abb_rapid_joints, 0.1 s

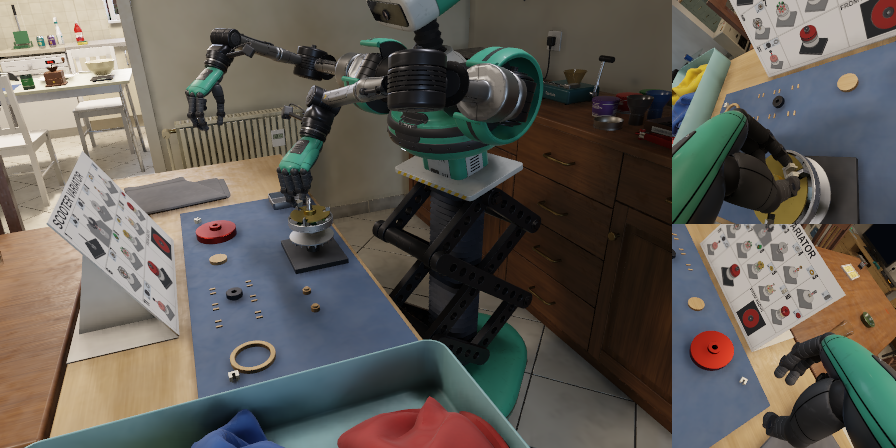R joints 140 89 -108 111 96 -72 3, 489 -373 263, -1 0 -100, 94 34 -1, 38, tips 15 20 124, 24 73 125, 6 74 125, -10 40 66, -21 39 60. L joints 119 15 -104 116 70 -93 118, 436 -29 141, -3 2 -100, -95 -30 2, 3, tips 15 -34 124, 16 -60 125, 7 -45 63, -10 -42 56, -22 -42 51. Torso joints 177. Base. Camera 913 922 572, -47 -78 -43, -84 54 -6
T_ROB_R: MoveAbsJ [139.9,89.3,-107.8,110.6,96.1,-72.2,2.5], vmax, fine, tool0;
T_ROB_R: g_MoveTo 38.2;
T_ROB_R: Set_thumb [15.3,20.3,124.5];
T_ROB_R: Set_index [23.9,73.3,125.3];
T_ROB_R: Set_middle [6.4,73.5,125.2];
T_ROB_R: Set_ring [-10.0,39.8,65.8];
T_ROB_R: Set_little [-21.2,39.0,59.7];
T_ROB_L: MoveAbsJ [119.2,15.2,-103.5,115.9,69.9,-92.9,117.9], vmax, fine, tool0;
T_ROB_L: g_MoveTo 3.5;
T_ROB_L: Set_thumb [15.1,-33.8,124.4];
T_ROB_L: Set_index [15.9,-59.7,125.4];
T_ROB_L: Set_middle [6.7,-44.8,62.9];
T_ROB_L: Set_ring [-10.3,-41.9,56.1];
T_ROB_L: Set_little [-21.9,-41.7,50.7];
Set_torso [177.5];
Set_base [0.0,0.0,0.0];

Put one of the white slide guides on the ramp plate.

T_ROB_R: g_MoveTo 37.8;
T_ROB_R: Set_thumb [14.5,20.4,124.5];
T_ROB_R: Set_index [23.9,72.6,125.3];
T_ROB_R: Set_middle [6.4,73.2,125.2];
T_ROB_R: Set_ring [-10.1,39.9,65.5];
T_ROB_R: Set_little [-21.0,38.9,59.7];
T_ROB_L: MoveAbsJ [118.7,14.5,-104.0,115.3,69.4,-92.9,118.3], vmax, fine, tool0;
T_ROB_L: g_MoveTo 0.0;
T_ROB_L: Set_thumb [16.1,-46.3,120.3];
T_ROB_L: Set_index [17.7,-47.6,121.4];
T_ROB_L: Set_middle [6.7,-44.8,63.6];
T_ROB_L: Set_ring [-10.5,-42.1,56.0];
T_ROB_L: Set_little [-21.5,-41.7,50.5];
